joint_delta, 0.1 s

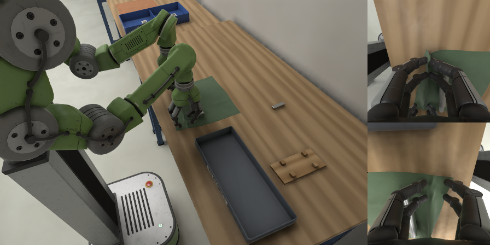R joints -29 -34 66 71 133 130 -19, 372 -38 882, 0 0 -100, -100 -1 0, 32, tips 19 -10 147, 18 39 147, -18 39 147, -18 -9 146. L joints -9 -31 50 94 119 148 -51, 376 151 903, 0 1 -100, 100 1 0, 0, tips 17 5 146, 18 -9 147, -18 -7 146, -18 6 147. Torso joints 775. Base. Camera 203 -609 1498, 18 66 -73, 94 -34 -8

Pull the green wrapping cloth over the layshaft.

R497503485503510485513501t500500499i500500500m500500500r500500500 Lt501467477i500545465m500544465r500455463 B500500500
